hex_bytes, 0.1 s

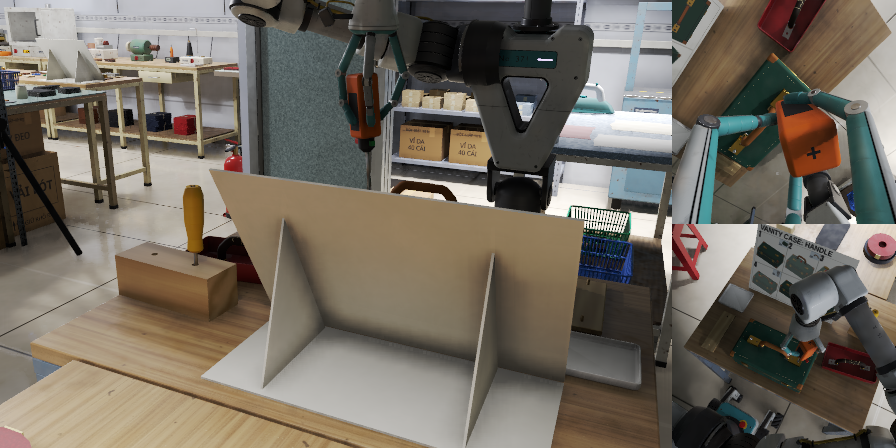R 65 172 1055, 2 100 3, 21 -4 98, 32, tips 0 -12 195, 30 -11 195, -4 24 194. Camera 1222, 0 32 95, 100 -1 0

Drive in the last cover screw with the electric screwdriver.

800800800800800800E6C800800800800800800800800800
